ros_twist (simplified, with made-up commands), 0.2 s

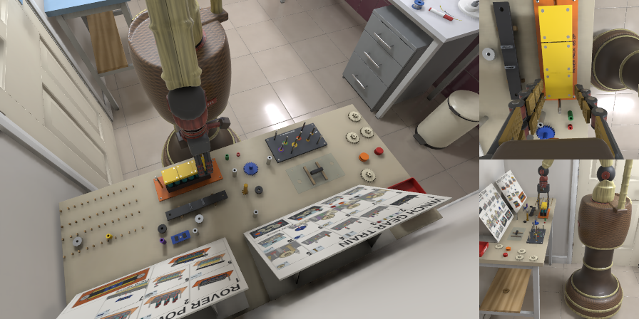R 453 -176 84, 0 0 -100, -98 21 0, 53. Base. Camera 812 -298 774, -38 29 -88, 57 82 2

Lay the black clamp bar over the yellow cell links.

twist: {linear: {x: 0.001, y: 0.000, z: 0.030}, angular: {x: 0.00, y: 0.00, z: 0.00}}
gripper: {position: 0.053}
cmd_vel: {linear: {x: 0.000, y: 0.000}, angular: {z: 0.00}}
